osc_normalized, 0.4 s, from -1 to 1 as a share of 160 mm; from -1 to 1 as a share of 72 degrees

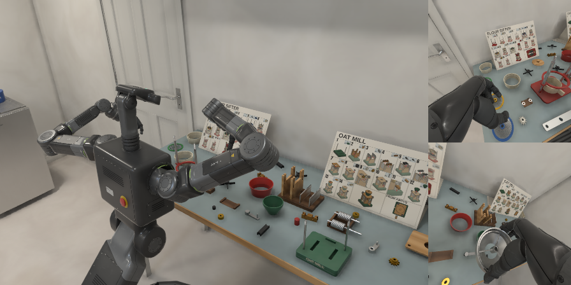R 364 -235 315, -2 -5 -100, 87 -50 1, 96, tips 14 -14 122, 21 103 125, 4 102 126, -13 97 122, -28 98 106. L 299 438 217, 0 -46 -89, -100 0 0, 21, tips 15 -22 124, 16 -73 125, 6 -43 75, -10 -40 66, -22 -39 60. Base. Camera -560 -1044 991, 61 64 -46, 70 -71 -6

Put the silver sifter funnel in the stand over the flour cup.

[0.029, 0.540, 0.006, 0.001, -0.004, 0.108, -0.80, 0.000, 0.000, 0.000, 0.000, 0.000, 0.000, 0.000, 0.000, 0.000, 0.000, 0.000, 0.000, 0.000, 0.000, 0.000, -0.012, 0.015, -0.025, -0.008, 0.003, -0.001, 0.55, 0.000, 0.000, 0.000, 0.000, 0.000, 0.000, 0.000, 0.000, 0.000, 0.000, 0.000, 0.000, 0.000, 0.000, 0.000, 0.000, 0.000, 0.000]
